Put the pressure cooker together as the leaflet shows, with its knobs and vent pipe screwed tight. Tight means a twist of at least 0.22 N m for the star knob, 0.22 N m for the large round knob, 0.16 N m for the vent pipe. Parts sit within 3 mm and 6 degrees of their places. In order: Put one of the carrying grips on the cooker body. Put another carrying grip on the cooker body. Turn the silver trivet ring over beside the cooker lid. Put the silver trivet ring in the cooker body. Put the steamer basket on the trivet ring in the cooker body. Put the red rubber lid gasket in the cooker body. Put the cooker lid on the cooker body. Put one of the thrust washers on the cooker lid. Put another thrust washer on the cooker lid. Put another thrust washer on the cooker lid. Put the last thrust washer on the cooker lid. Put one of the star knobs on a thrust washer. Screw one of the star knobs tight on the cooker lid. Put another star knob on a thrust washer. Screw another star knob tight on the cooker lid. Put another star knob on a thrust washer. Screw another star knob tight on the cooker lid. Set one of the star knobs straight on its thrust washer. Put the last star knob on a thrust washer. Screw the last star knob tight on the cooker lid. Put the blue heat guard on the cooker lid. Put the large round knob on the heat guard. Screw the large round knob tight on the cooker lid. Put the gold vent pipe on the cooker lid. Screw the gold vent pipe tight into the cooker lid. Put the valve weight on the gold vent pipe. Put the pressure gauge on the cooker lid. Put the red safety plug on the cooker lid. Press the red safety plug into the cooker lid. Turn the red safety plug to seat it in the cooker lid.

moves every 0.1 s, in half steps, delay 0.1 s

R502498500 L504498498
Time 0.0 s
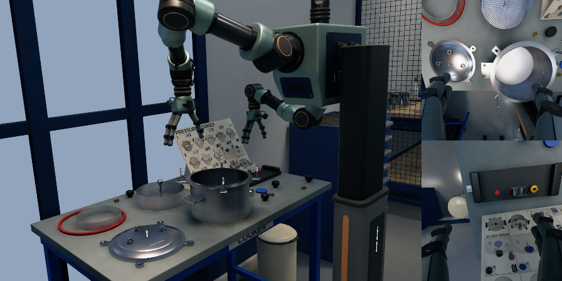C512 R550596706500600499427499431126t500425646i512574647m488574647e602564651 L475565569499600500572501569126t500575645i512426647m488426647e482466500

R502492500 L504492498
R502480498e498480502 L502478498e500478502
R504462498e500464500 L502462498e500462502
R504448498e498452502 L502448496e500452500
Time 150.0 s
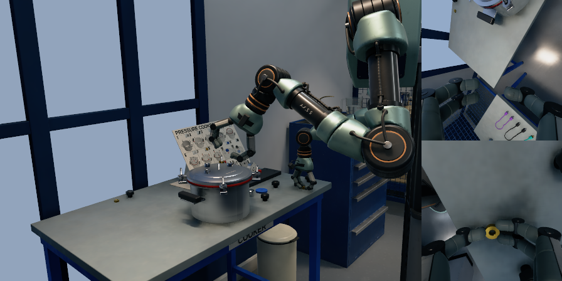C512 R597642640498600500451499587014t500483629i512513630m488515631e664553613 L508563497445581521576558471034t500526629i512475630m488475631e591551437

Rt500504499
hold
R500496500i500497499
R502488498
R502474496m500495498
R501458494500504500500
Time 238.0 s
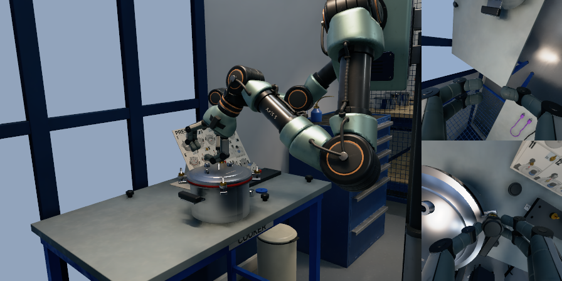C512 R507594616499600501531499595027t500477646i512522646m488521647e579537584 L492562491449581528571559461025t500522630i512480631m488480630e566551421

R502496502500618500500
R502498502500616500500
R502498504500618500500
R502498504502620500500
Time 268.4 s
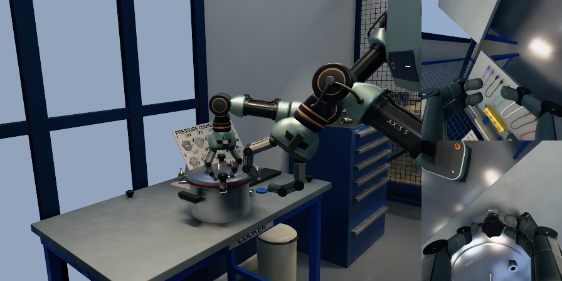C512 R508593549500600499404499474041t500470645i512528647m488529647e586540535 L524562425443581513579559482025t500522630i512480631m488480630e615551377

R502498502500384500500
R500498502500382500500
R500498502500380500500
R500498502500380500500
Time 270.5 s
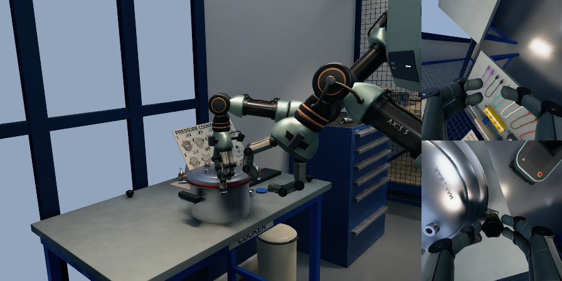C512 R506593549501600500535499406030t500476646i512523647m488523647e586539536 L524562425443581513579559482025t500522630i512480631m488480630e615551377

R502498502500618500500
R504498500500618500500m500491498
R504498500500616500500
R504498500500618500500m500492498
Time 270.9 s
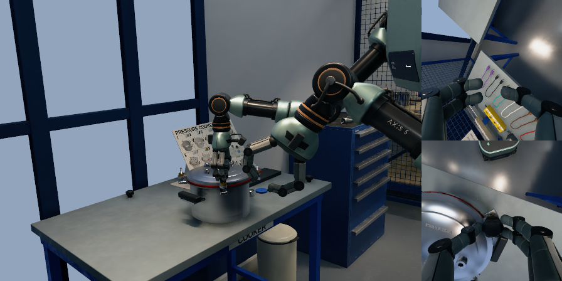C512 R507593549501600499453499412028t500477645i512522647m488522647e586539536 L524562425443581513579559482025t500522630i512480631m488480630e615551377

R504498502502618500500
R502498502502618500500
R502498500500618500500
R502498500500620500500
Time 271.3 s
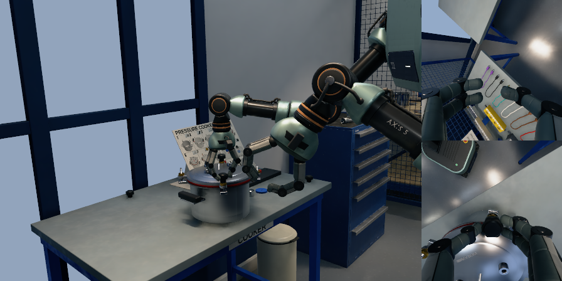C512 R508593549500600499403500477028t500477645i512522647m488522647e586540535 L524562425443581513579559482025t500522630i512480631m488480630e615551377

R502498500500618500500
R502498500500616500500
R502498500500616500500
R502498500500620500500
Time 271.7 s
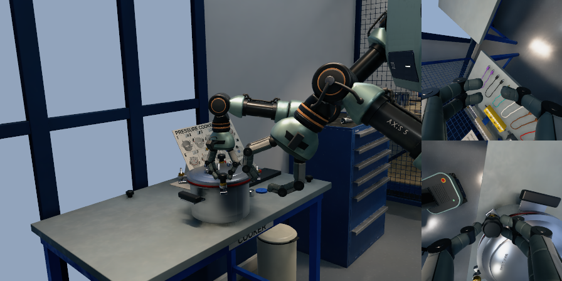C512 R508593548499600500419500558028t500476645i512521647m488522647e585539535 L524562425443581513579559482025t500522630i512480631m488480630e615551377

R502498500500618500500
R502498500500618500500
R502498500500616500500
R502498500500616500500
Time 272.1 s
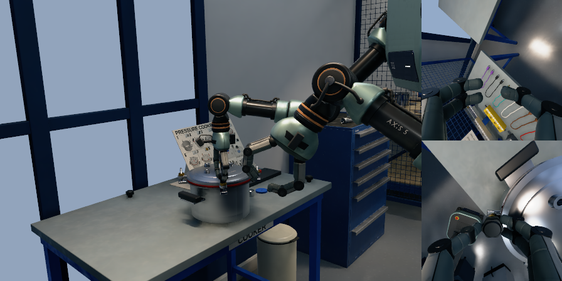C512 R507593547499600501492499600028t500476645i512521647m488522647e585539535 L524562425443581513579559482025t500522630i512480631m488480630e615551377

R502498500500618500500
R502498500500618500500
R502498500500618500500
R502498500500618502500
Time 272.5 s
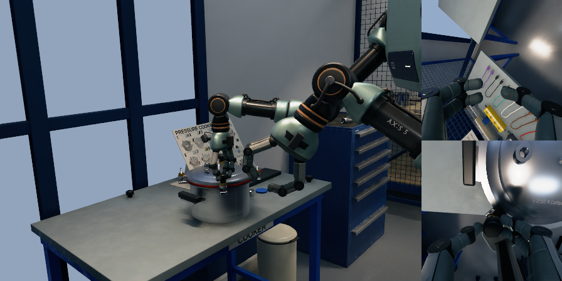C512 R506594547500600501569499573028t500476645i512521647m488522647e585539536 L524562425443581513579559482025t500522630i512480631m488480630e615551377

R502498500500612502500
R502498500500572500500
R500498500500528500500
hold
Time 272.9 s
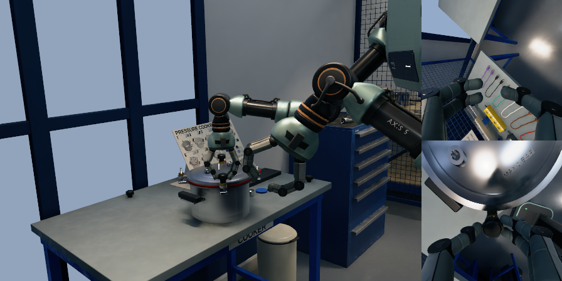C512 R506594547500600501600499509028t500476645i512521647m488522647e585539536 L524562425443581513579559482025t500522630i512480631m488480630e615551377

hold
Rt500507498i500495499m500494499
R500498500500498500500t500502500i500498500m500498500
R502498500500494500500t500499500i500501500m500501500
R502498500500484500500t500498500i500502500m500502500
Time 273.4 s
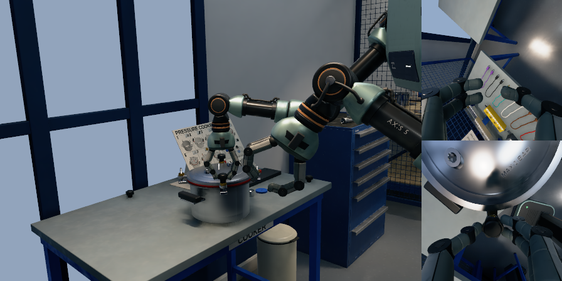C512 R506594547501600501600499507029t500476645i512522647m488523647e585539536 L524562425443581513579559482025t500522630i512480631m488480630e615551377

R502498500500446500500t500497500i500503500m500503500
R502498498500406500500t500496500i500504500m500504500
R504498498500384502500t500497500
R504498500500378502500i500503500m500503500
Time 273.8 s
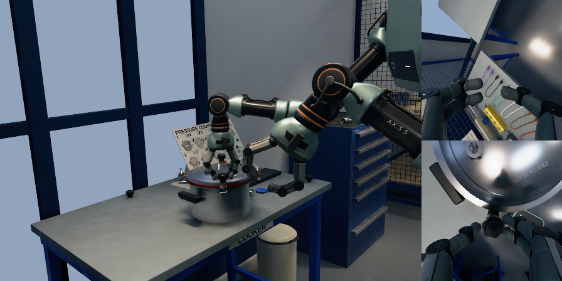C512 R506594547501600501591499542035t500473645i512525647m488526647e585539536 L524562425443581513579559482025t500522630i512480631m488480630e615551377

R506498501500382500500t500499500
R506498501500378500500t500499500
R504498500500382500500
R504498500500378500500
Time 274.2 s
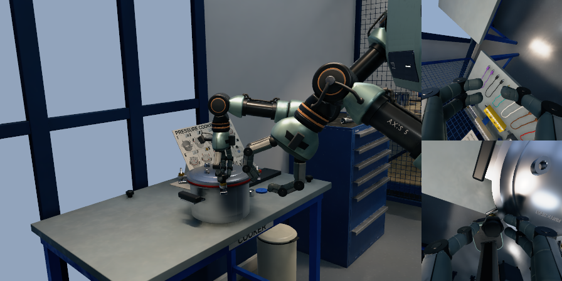C512 R507593546499600501526499597040t500471645i512528647m488529647e585539535 L524562425443581513579559482025t500522630i512480631m488480630e615551377

R504498500500380500500
R504498500500380500500
R504498502500380500500
R504498502500380500500
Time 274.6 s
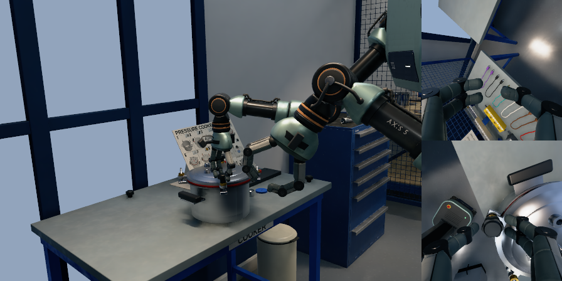C512 R508594547499600500442499582041t500471645i512528647m488529647e586539535 L524562425443581513579559482025t500522630i512480631m488480630e615551377

R504498502500380500500
R502498502500382500500
R502498504500380500500
R502496504500382500500
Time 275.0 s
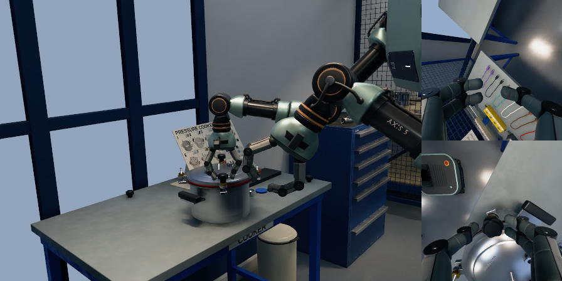C512 R508594548499600499400499508041t500471645i512528647m488529647e586540535 L524562425443581513579559482025t500522630i512480631m488480630e615551377

R502496504500382500500
R502498502500382500500
R502498502500378500500
R502498500500382500500
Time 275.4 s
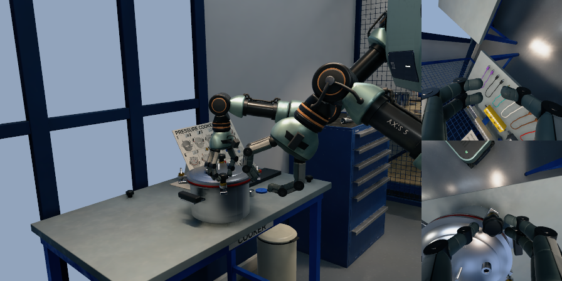C512 R507593549500600499429500429041t500471645i512528647m488529647e586540536 L524562425443581513579559482025t500522630i512480631m488480630e615551377

R502498500500380500500
R502498500500382500500
R502498500500380500500
R500498500500380500500
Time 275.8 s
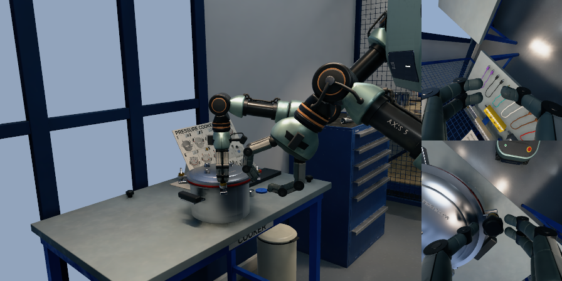C512 R506593549501600500508499400041t500471645i512528647m488529647e586539536 L524562425443581513579559482025t500522630i512480631m488480630e615551377

R500498500500378500500
R502498500500386500500
R504500500500426500500
hold
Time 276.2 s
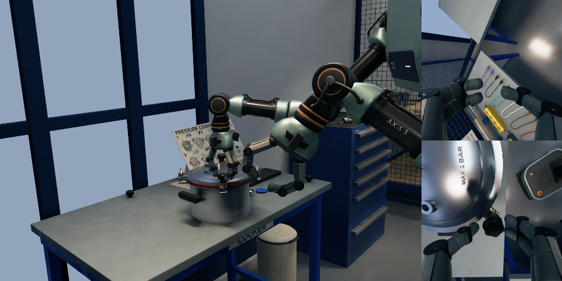C512 R505593548501600500580499440041t500471645i512528647m488529647e585539536 L524562425443581513579559482025t500522630i512480631m488480630e615551377

R504498500500496500500
R502498500
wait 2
Rt500504500i500495499m500495499
R504498500500502500500t500505500i500494499m500494499
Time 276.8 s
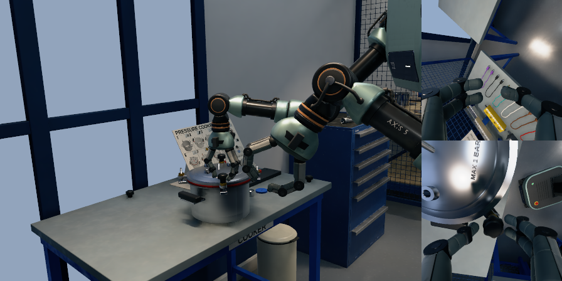C512 R505594548501600501587499450041t500471645i512528647m488529647e585539536 L524562425443581513579559482025t500522630i512480631m488480630e615551377

R504498500500506500500t500505500i500494500m500494500
R502498500500516500500t500505500i500495500m500495500
R502498500500552500500t500505500i500501500m500501500
R502500500500594500500t500502499i500498499m500498499
